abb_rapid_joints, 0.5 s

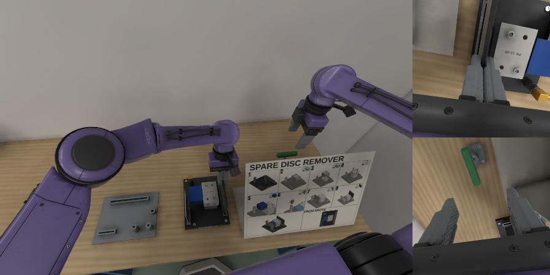R joints 168 83 18 113 -43 -113 -13, 423 -414 261, 1 1 -100, -97 25 -1, 68. L joints 104 -19 57 66 -21 -84 84, 396 -148 122, -25 3 -97, 13 99 0, 5. Torso joints 842. Base. Camera 126 -19 704, 63 -16 -76, -24 -97 0
T_ROB_R: MoveAbsJ [168.4,82.8,18.3,113.2,-43.3,-113.1,-12.8], vmax, fine, tool0;
T_ROB_R: g_MoveTo 67.6;
T_ROB_L: MoveAbsJ [104.4,-18.6,57.2,65.7,-21.3,-83.6,84.1], vmax, fine, tool0;
T_ROB_L: g_MoveTo 5.4;
Set_torso [841.8];
Set_base [0.0,0.0,0.0];

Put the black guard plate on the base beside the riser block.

T_ROB_R: MoveAbsJ [168.5,82.9,18.3,113.3,-43.4,-113.2,-12.7], vmax, fine, tool0;
T_ROB_L: MoveAbsJ [103.8,-18.8,56.8,65.4,-21.6,-83.1,83.8], vmax, fine, tool0;
T_ROB_L: g_MoveTo 0.3;
